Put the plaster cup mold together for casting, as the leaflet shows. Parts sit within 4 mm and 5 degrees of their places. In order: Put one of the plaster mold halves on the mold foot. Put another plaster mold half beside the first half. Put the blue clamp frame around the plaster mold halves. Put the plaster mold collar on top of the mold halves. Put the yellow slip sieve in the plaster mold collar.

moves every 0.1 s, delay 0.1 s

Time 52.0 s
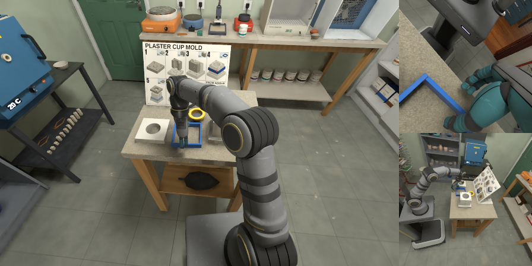C550 R485633355501596528498528404049t513509604i518570606m504570605e524562303 E495549

hold
hold
R500504500t500505500i500495500m500495500
R500509500i500490500
R500517500t500505500i500495500m500495500
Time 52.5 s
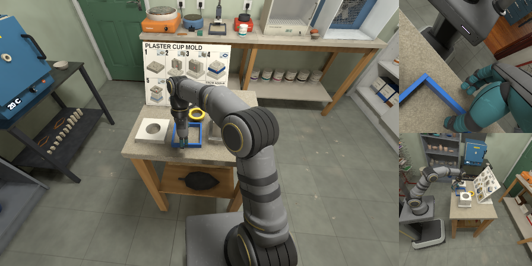C550 R485633355501596528498528404048t513509604i518569606m504570605e524562303 E495549

R501523500t500504500i500495500m500495500
R501522501t500504500m500495500
R501518501t500504500i500497500m500496500
Rt500501500m500499500
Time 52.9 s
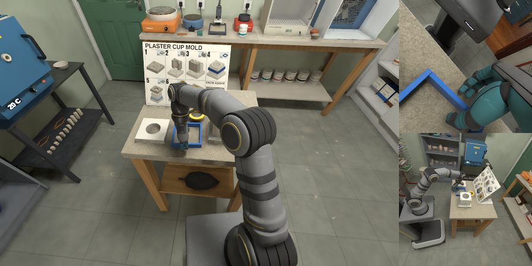C550 R485640355501596528498528404035t513515605i518562606m504563605e524563304 E495549

R501504500t500505499i500496499m500498499
Rt500502500i500500499m500499500
Rt500503500i500498500m500498500
Rt500500501i500502500m500500501
